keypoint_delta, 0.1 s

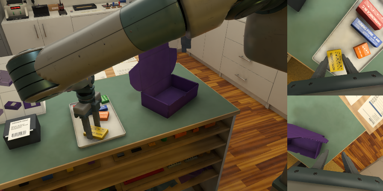R 220 462 1164, 8 99 -7, 52 2 85, 56. L -233 643 711, 0 100 0, 34 0 94, 55. Base. Camera 662, -2 55 84, 100 3 0

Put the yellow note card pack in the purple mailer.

R500500500500500500500500500 L509469499496500494504500508
